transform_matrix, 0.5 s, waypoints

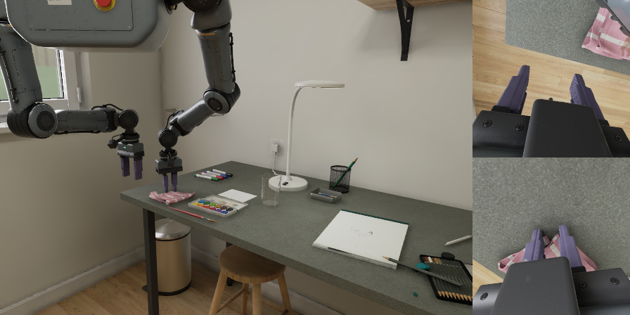R 423 -66 765, 1 -2 -100, 48 -88 2, 24. L 354 60 842, 0 0 -100, -55 -83 0, 60. Base. Camera -836 -345 1199, 97 1 -23, 2 -100 1
right matrix: 0.879 0.477 0.013 0.423 0.477 -0.878 -0.017 -0.066 0.003 0.021 -1.000 0.765; gripper: 0.024
left matrix: 0.834 -0.552 -0.005 0.354 -0.552 -0.834 -0.001 0.060 -0.004 0.003 -1.000 0.842; gripper: 0.060
base: 0.000 0.000 0.000

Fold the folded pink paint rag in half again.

right matrix: 0.879 0.476 0.013 0.426 0.476 -0.879 -0.024 -0.072 0.000 0.028 -1.000 0.762; gripper: 0.011
left matrix: 0.834 -0.552 -0.005 0.353 -0.552 -0.834 0.000 0.060 -0.004 0.003 -1.000 0.842
